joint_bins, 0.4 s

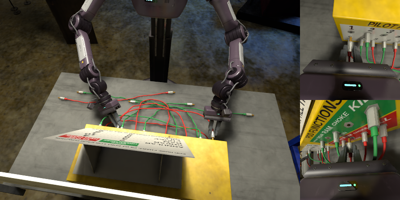R joints 37 38 -55 74 -27 -6 -77, 649 -129 111, 59 52 -61, 0 -76 -65, 16. L joints 25 38 -19 80 -47 -45 -112, 642 328 148, 56 1 -83, 1 -100 0, 16. Torso joints 869. Base. Camera 1023 102 956, -54 -9 -84, -15 99 -1

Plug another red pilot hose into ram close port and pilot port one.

128 108 120 101 141 135 117 0 130 127 125 123 132 130 125 1 128 128 128 128
